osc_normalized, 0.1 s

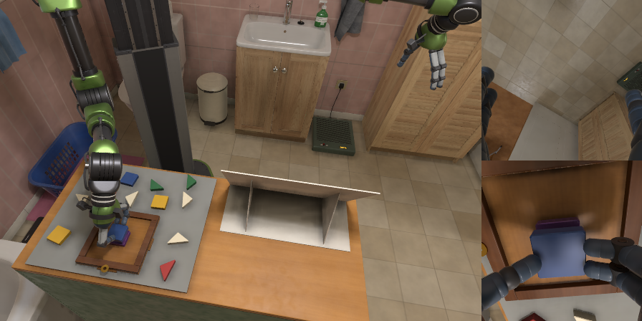R 579 -241 60, 0 0 -100, -86 51 0, 37, tips 0 -27 129, 12 27 131, -12 27 131. L 546 752 387, 10 10 -99, -99 0 -10, 126, tips 0 75 145, 12 -74 147, -12 -74 147. Base. Camera 1108 -77 897, -60 26 -75, 36 93 3

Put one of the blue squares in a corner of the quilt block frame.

[0.002, -0.003, 0.005, 0.000, 0.000, 0.000, 0.65, 0.000, 0.000, 0.000, 0.000, 0.000, 0.000, 0.000, 0.000, 0.000, 0.000, 0.000, 0.000, 0.000, 0.000, 0.000, -1.00, 0.000, 0.000, 0.000, 0.000, 0.000, 0.000, 0.000, 0.000, 0.000, 0.000, 0.000, 0.000]
